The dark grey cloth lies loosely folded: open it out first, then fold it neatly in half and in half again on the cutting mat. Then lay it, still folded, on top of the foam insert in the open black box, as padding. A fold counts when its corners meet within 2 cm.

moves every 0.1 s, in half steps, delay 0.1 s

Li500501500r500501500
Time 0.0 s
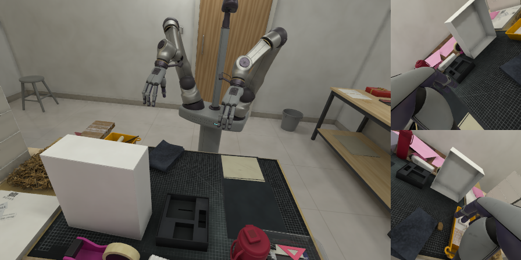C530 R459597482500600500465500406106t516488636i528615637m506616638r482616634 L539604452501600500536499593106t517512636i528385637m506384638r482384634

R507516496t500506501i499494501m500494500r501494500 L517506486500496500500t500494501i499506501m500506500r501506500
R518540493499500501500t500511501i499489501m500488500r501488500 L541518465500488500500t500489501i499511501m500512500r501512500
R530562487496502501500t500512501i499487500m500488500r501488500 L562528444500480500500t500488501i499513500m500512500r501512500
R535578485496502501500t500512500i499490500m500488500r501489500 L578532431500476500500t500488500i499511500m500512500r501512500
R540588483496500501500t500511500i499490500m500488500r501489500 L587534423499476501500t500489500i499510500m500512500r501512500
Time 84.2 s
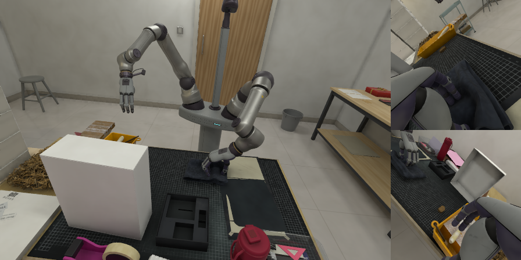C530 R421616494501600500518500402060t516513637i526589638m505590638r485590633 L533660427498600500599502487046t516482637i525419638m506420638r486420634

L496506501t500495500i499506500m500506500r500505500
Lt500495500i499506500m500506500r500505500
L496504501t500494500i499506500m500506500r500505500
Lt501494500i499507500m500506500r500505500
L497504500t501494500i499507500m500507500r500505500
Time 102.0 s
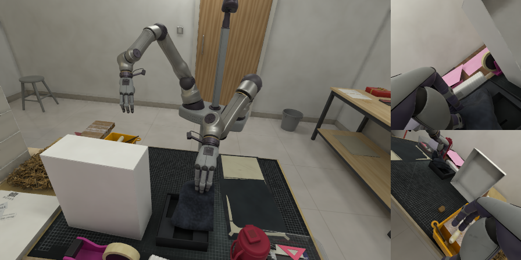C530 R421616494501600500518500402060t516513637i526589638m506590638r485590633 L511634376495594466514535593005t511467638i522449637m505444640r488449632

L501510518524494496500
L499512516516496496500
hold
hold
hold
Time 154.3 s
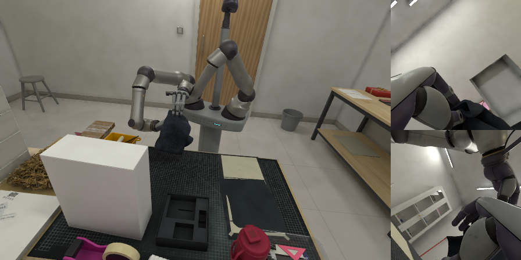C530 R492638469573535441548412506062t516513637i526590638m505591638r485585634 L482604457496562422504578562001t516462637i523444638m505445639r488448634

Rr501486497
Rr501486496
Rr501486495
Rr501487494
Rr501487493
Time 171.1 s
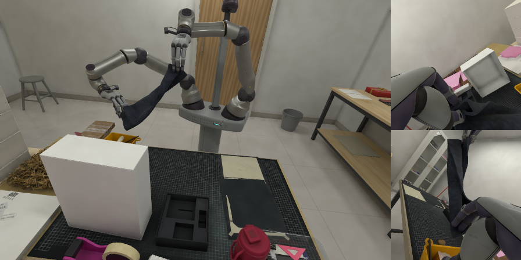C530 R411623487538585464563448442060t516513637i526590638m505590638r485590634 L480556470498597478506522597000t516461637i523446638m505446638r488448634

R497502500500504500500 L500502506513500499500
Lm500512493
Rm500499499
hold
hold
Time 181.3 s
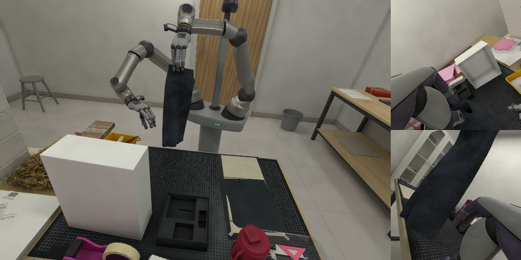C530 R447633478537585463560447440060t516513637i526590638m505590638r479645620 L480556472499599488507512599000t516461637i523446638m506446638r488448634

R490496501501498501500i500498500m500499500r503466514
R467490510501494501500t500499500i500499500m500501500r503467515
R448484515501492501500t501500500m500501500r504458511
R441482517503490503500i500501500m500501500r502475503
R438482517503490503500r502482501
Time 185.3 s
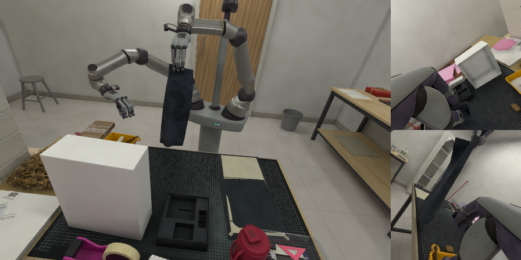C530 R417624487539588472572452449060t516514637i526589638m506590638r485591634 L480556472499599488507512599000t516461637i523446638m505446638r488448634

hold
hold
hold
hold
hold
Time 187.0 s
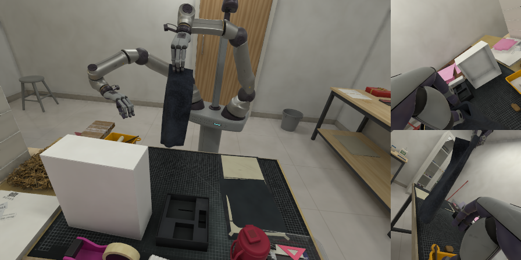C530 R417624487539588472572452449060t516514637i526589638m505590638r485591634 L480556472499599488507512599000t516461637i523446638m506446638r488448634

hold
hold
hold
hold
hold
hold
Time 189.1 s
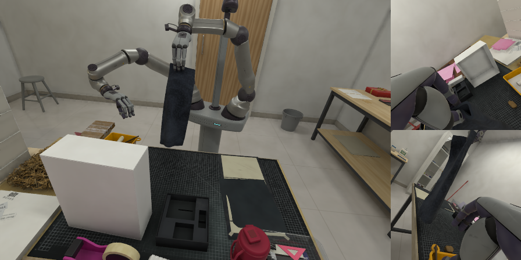C530 R417624487539588472572452449060t516514637i526589638m505590638r485591634 L481557479499599488507512599000t516461637i523446638m506446638r488448634

L505518554
L503532545
L500546528
L500556511
L500558503
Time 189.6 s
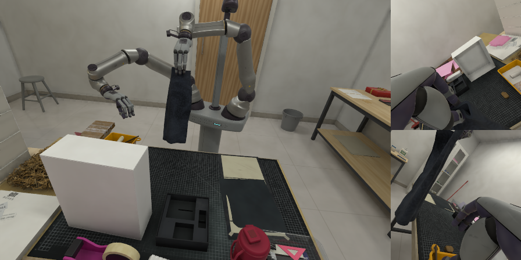C530 R417624487539588472572452449060t516514637i526589638m505590638r485591634 L481565490499599488506512599000t516461637i523446638m506446638r488448634

L500558500
L500558500
L500556500
L500548500
L499540496
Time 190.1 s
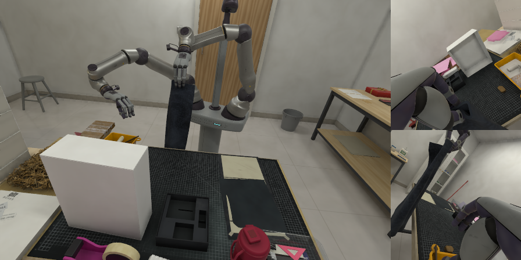C530 R417624487539588472572452449060t516514637i526589638m506590638r485591634 L481581491500599488506512599000t516461637i523446638m505446638r488448634

L499522476
L497508455
L497502443
L496500442
L497500443
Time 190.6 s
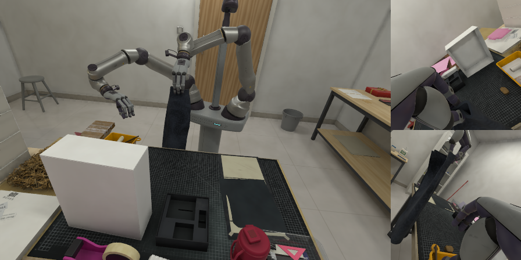C530 R417624487539588472572452449060t516514637i526589638m505590638r485591634 L481585481500599488506512599000t516461637i523446638m505446638r488448634

L496502445
L496502445
L496504445
L497508443
L495510443
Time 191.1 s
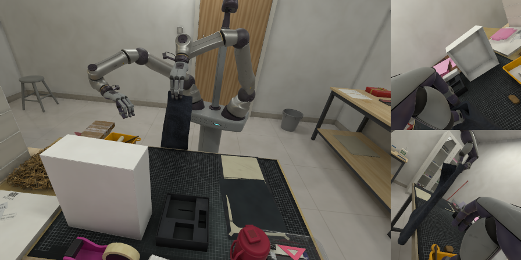C530 R417624487539588472572452449060t516514637i526589638m505590638r485591634 L480586465500599489506511599000t516461637i523446638m505446638r488448634

L496514445
L496518448
L497520449
L496524450
L496526450
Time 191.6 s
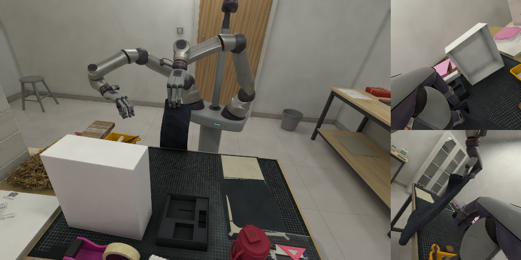C530 R417624487539588472572452449060t516514637i526589638m506590638r485591634 L479591451500599489506511599000t516461637i523446638m506446638r488448634

L497530452
L499534456
L496536456
L496538459499500501500
L497540460497500500500
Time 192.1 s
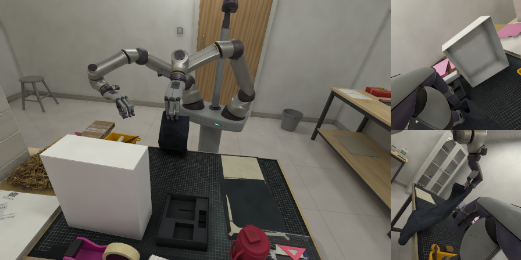C530 R417624487539588472572452449060t516514637i526589638m506590638r485591634 L478600438499599489506511599000t516461637i523446638m506446638r488448634

L497542463497500500500
L499542465496500501500
L499544465
L499544465
L496544465497500500500
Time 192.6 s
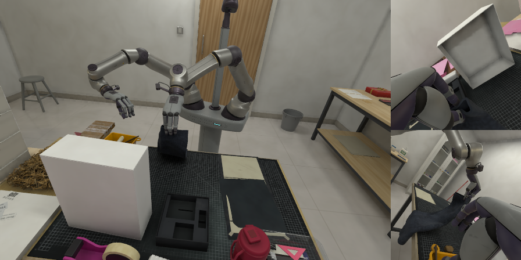C530 R417624487539588472572452449060t516514637i526589638m505590638r485591634 L478612428499599486506514599000t516461637i523446638m505446638r488448634

L497544463494500500500
L497544466493500501500
L499544467
L497538472496500501500
L499530476494500500500
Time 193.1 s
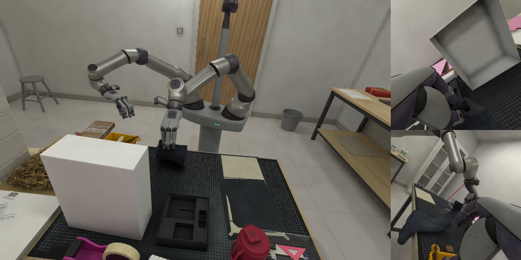C530 R417624487539588472572452449060t516514637i526589638m505590638r485591634 L477624418499598483506517598000t516461637i523446638m505446638r488448634

L499516487
hold
hold
hold
hold
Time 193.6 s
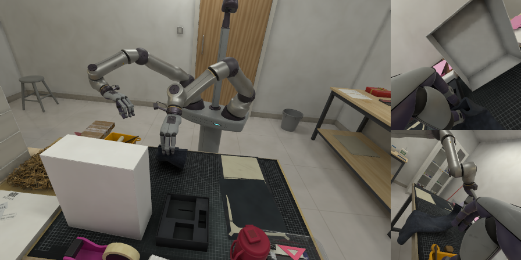C530 R417624487539588472572452449060t516514637i526589638m506590638r485591634 L477627416499598481506519598000t516461637i523446638m506446638r488448634

hold
hold
hold
hold
hold
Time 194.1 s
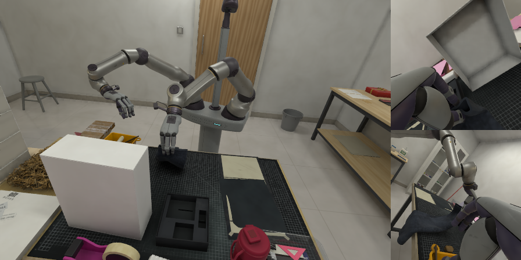C530 R417624487539588472572452449060t516514637i526589638m505590638r485591634 L477627416499598481506520598000t516461637i523446638m505446638r488448634

hold
hold
hold
hold
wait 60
L499500490496500501500
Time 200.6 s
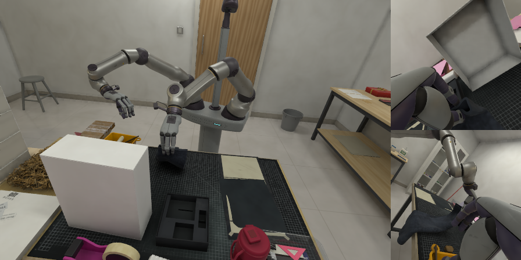C530 R417624487539588472572452449060t516514637i526589638m506590638r485591634 L477627416499598481506519598000t516461637i523445638m505446638r488448634

L499500479490500501500
L499500476489500500500
L497500477490500501500
L499502476490498501500
L500500475490498501500
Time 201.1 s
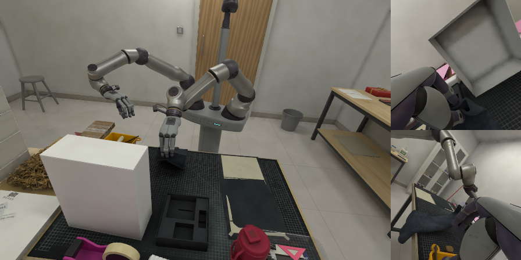C530 R417624487539588472572452449060t516514637i526589638m506590638r485591634 L476627411498596474506526596000t516461637i523445638m506445638r488448634

L499500476489500503500
L497500477489500500500
L499502487
hold
L501500499499500501500
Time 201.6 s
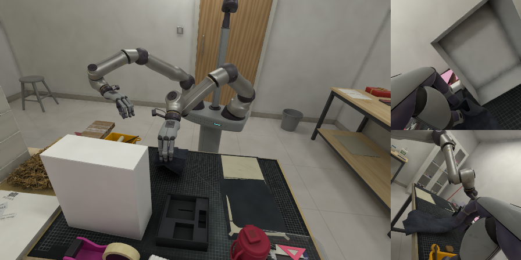C530 R417624487539588472572452449060t516514637i526589638m505590638r485591634 L476627405498594466505534594000t516461637i523445638m506445638r488448634

hold
hold
hold
hold
hold
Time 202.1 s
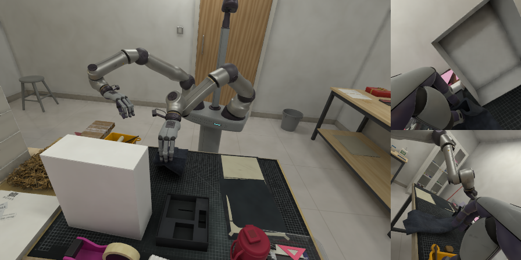C530 R417624487539588472572452449060t516514637i526589638m506590638r485591634 L476627405498594465505535594000t516461637i523445638m505445638r488448634

hold
R504502501t500499500m500501500
R524512510497498494500t500495500i500505500m500505500r500504500
R547524521493496487500
R564534530490496482500r500504500
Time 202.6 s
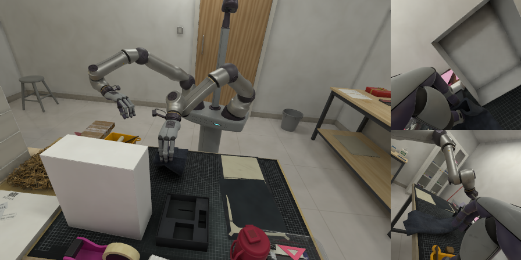C530 R420625487540587472571451450062t516512637i526591638m506591638r485591634 L476627405498594465505535594000t516461637i523445638m506445638r488448634

R569536533489496480500
R572538533489496480500
R572538533490496482500
R573540531489496480500
R573544529487496479500
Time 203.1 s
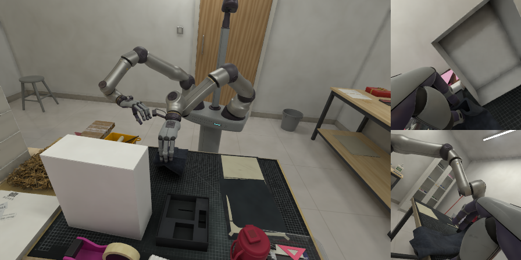C530 R439634496556576465563434458069t516509637i526594638m506594638r484595634 L476627405498594465505535594000t516461637i523445638m506445638r488448634

R569552519487496479500
R565558506489498477500
R559566492489500477500
R555570485489500477500
R552572482489500477500
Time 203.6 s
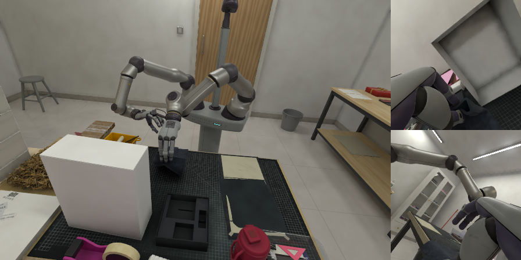C530 R458648499570558459548418468069t516509637i526594638m505594638r484595634 L476627405498594465505535594000t516461637i523445638m505445638r488448634

R552572479489500477500
R551566478489500480500
R547556476490502482500
R544540470494502489500
R541524465
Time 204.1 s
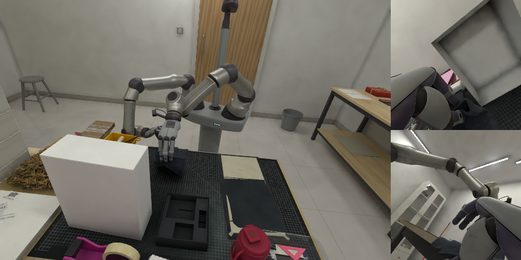C530 R473666493580538453530407477069t516509637i526594638m505594638r484595634 L476627405498594465505535594000t516461637i523446638m506445638r488448634

R534514466
R524508476
R513504487
hold
hold
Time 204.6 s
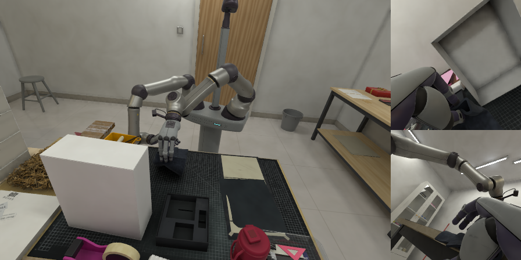C530 R481670486581536453529407477069t516509637i526594638m506594638r484595634 L476627405498594465505535594000t516461637i523446638m505445638r488448634

hold
R500490494t500507500i499494500m500494500r501494500
R501482490t500512500i499488500m500489500r501489500
R501482490t500513500i499488500m500488500r501488500
R501482493t500511500i499488500m500488500r501488500
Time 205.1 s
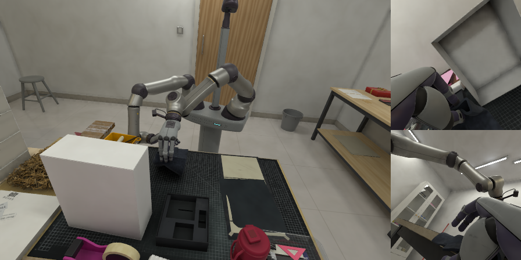C530 R481667484580536453529407477053t516517637i526586638m505587638r485587634 L476627405498594465505535594000t516461637i523446638m506445638r488448634

R503482497t500499500i500499500m500499500r501494500
R501484501t501507499i500495499m500498499r501494500
R499484504t500499500i500498500m500497500r500498500
R499484507t500503500i500496500r500498500
R499484507i500500501m500499500r500499500
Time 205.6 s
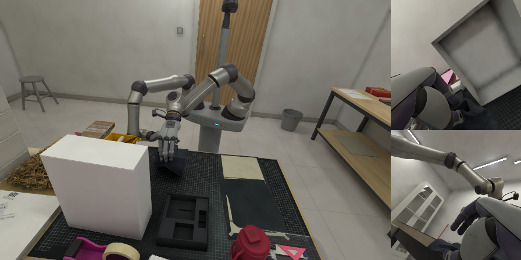C530 R481663484580536453529407477037t517524636i525577638m505578638r486577634 L476627405498594465505535594000t516461637i523446638m505445638r488448634

R497484506t501515498i499493499m500497499r500496500
R499484501t500501500i500499500m500499500r500499500
R499486499t500505499i500496499m500497500r500497500
R497488497t499495501i500502501m500500501r500502500
R499492496
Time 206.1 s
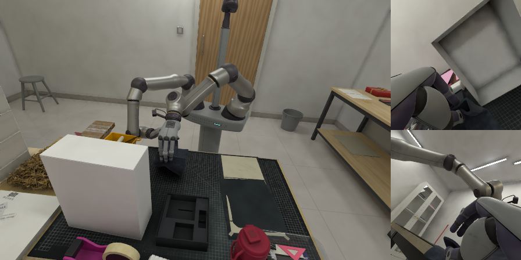C530 R481658485580537453529407477028t517530636i524573637m505575637r486574634 L476627405498594465505535594000t516461637i523446638m505445638r488448634

R499496496t500497501
Ri500501500
hold
hold
R500504500t500506500i499494500m500494500r500495500
R501506499497500500500
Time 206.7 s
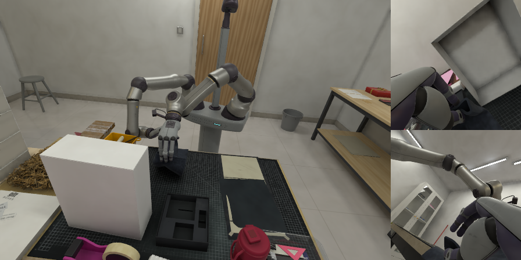C530 R480658485580536453529407477032t516527637i525575638m506576638r486576634 L476627405498594465505535594000t516461637i523446638m506445638r488448634

R500506497i499494500m500494500r500495500
R499506496t500504500i499494500m500494500r500495500
R497506497t500504500i499494500m500494500r500495500
R497506500t500504500i499494500m500494500r500495500
R497506500t500505500i499494500m500494500r500495500
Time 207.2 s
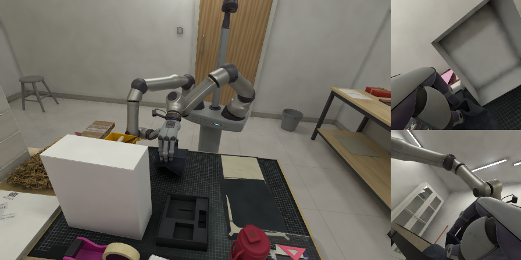C530 R480659484580536453529407478013t517535637i524565638m505565638r487568634 L476627405498594465505535594000t516461637i523446638m506445638r488448634

Rt500505500i499494500m500494500r500495500
R500502500t500505500i499494500m500494500r500495500
Rt500505500i499493499m500494500r500495500
Rt500506500i499493499m500494500r500495500
R500498500t500508499m500494499r500495500
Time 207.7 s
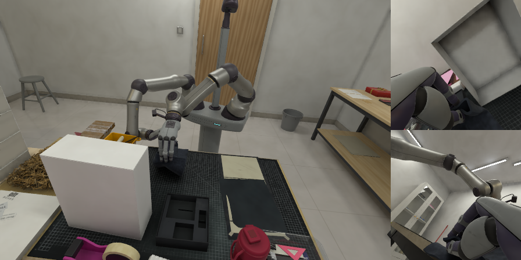C530 R480660484580536452529407478002t517539638i523558639m506557639r487560634 L476627405498594465505535594000t516461637i523446638m506445638r488448634

R500496500t500510497i499493498m500496498r501493500
R500494500t501517495i499489496m500494497
R504482496t502522492i499486495m500492496r500497500
R511468492
R518466490m500493496
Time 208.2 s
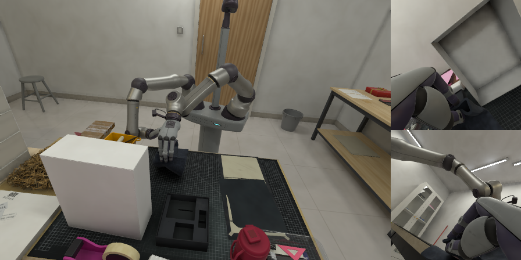C530 R481657483580536452529407478000t516539638i523556638m505555639r488552634 L476627405498594465505535594000t516461637i523446638m505445638r488448634

R525470489
R531480486
R537492486
R540502489
R538508490
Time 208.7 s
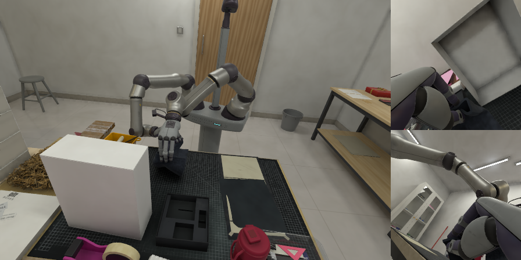C530 R489652480580536452529407478000t516539638i523556638m506555639r488552634 L476627405498594465505535594000t516461637i523446638m505445638r488448634

R534518492
R525522494
R514514497
hold
hold
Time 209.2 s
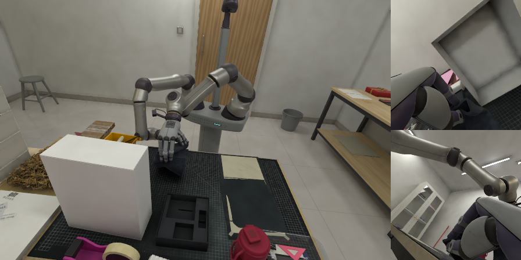C530 R496655478580536452529407478000t516539638i523556638m506555639r488552634 L476627405498594465505535594000t516461637i523446638m506445638r488448634

R501506504
R506514506503500500500
R507518507
R506516509
R503512506
R501508504
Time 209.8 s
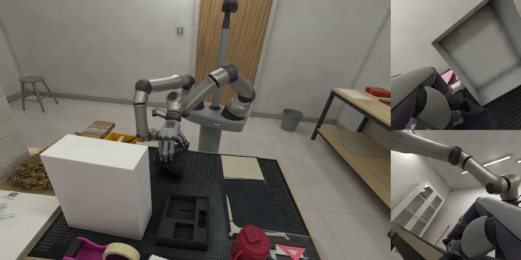C530 R497659480580536453529407477000t516539638i523556638m506555639r488552634 L476627405498594465505535594000t516461637i523446638m505445638r488448634

hold
hold
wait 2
Rt502518494i499490496m500496497r500503500
R501502499t501503498i501509502m500510500r499512501
Rt500485499i502522501m500524500r498524502
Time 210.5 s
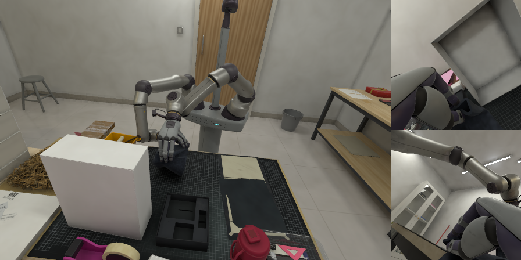C530 R497660480580536453529407477000t516539638i523556638m505556639r488554634 L476627405498594465505535594000t516461637i523446638m506445638r488448634

R500502503t500478499i502526500m500529501r498524500
R500502506m500518499
R500502508i501510498m500508499r499509498
R501502513t500497500r499506499
R501502516
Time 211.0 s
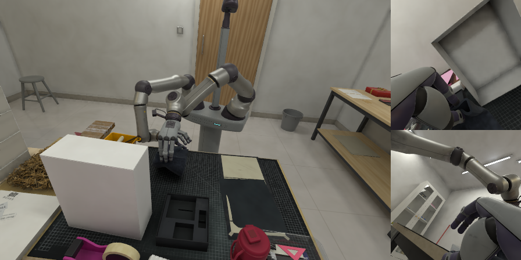C530 R497660482580536453529407477049t516519637i525584638m506584638r485582634 L476627405498594465505535594000t516461637i523446638m505445638r488448634

R500502520
R499502524r500501500
R497498528
R491492531
R470478535504500507500
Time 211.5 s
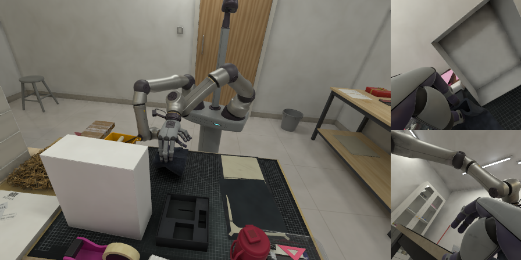C530 R497660488580536453529407477050t516518637i526585638m505585638r485585634 L476627405498594465505535594000t516461637i523446638m505445638r488448634

R449464537507500513500
R429452537508500514500
R415448531510498516500
R414452515511500520500
R417458498515502524500
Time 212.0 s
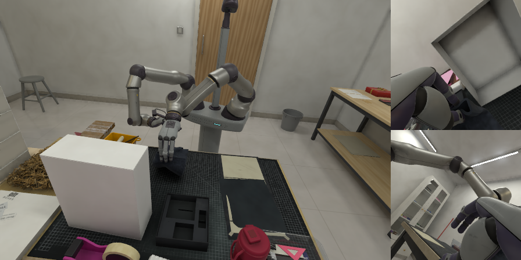C530 R479649497575550456540413471050t516518637i526585638m505585638r485585634 L476627405498594465505535594000t516461637i523446638m506445638r488448634

R412458488515502524500
R404456483513502524500
R400456481513502524500
R398456480514502523500
R401458480514502523500
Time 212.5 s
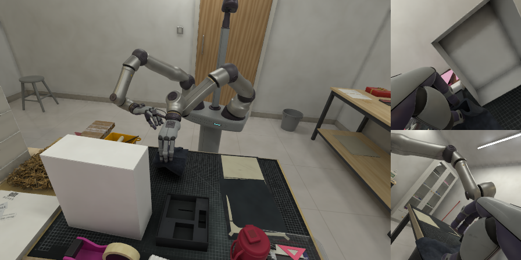C530 R452639494560571462558429459050t516518637i526585638m505585638r485585634 L476627405498594465505535594000t516461637i523446638m506445638r488448634

R404456480513502524500
R410460483511502523500
R418466483511502520500
R429472486508502517500
R446478488507502513500
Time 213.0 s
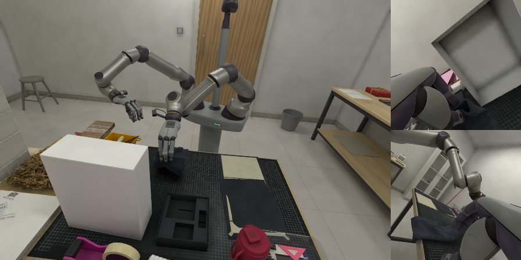C530 R426628489543585471569448451050t516518637i526585638m506585638r485585634 L476627405498594465505535594000t516461637i523446638m506445638r488448634

R470488493504502507500
R492496497
hold
R500500500
R504502501t500498500i500502500m500502500r500502500
R525512509496498496500t500493500i501507500m500507500r499507500
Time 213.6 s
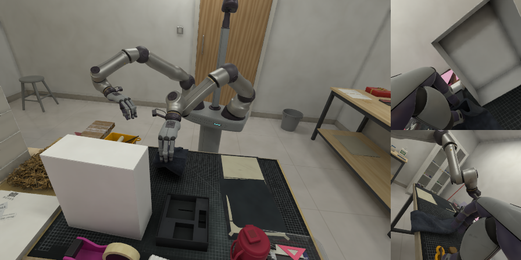C530 R421626488539588472571452449050t516518637i526585638m506585638r485585634 L476627405498594465505535594000t516461637i523446638m506445638r488448634

R551524517493498487500
R568532526492498483500
R576536529490498482500i500501500
R576536529489496480500
R576538529489496480500
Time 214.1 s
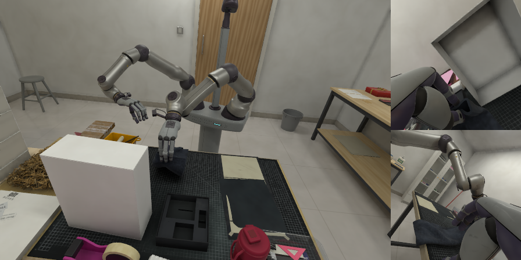C530 R435632493549581467566441453063t516512637i526591638m506591638r485592634 L476627405498594465505535594000t516461637i523446638m506445638r488448634

R578538527490496482500
R578540524490496482500
R575546516487496479500
R572552504489498477500
R569558490489498477500
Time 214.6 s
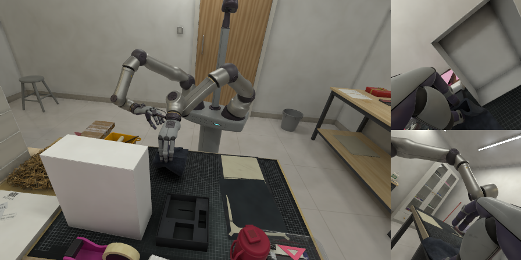C530 R457643500564567461555425462064t516511637i526591638m505591638r485592634 L476627405498594465505535594000t515461637i523446638m506445638r488448634

R565562480486498477500
R561564476486500477500
R561566476486500477500
R557560475487500479500
R552552473489500480500
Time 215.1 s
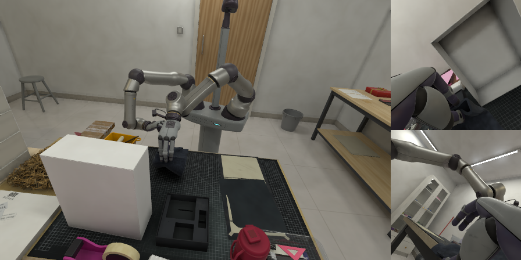C530 R475659495576546455537411473064t516511637i526591638m505591638r485592634 L476627405498594465505535594000t515461637i523446638m505445638r488448634

R547536468
R543522461
R533512465500500500500
R523508472
R513502484
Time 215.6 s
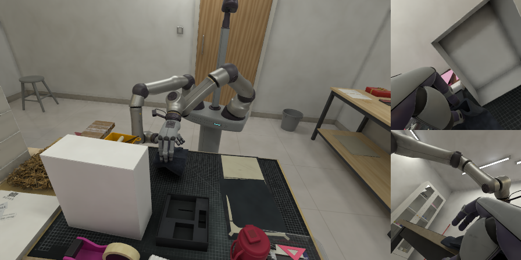C530 R488668486580536453529407478064t516511637i526591638m506591638r485592634 L476627405498594465505535594000t515461637i523446638m505445638r488448634

hold
R499500501
hold
hold
hold
R500490497t500506500i500495500m500494500r501494500
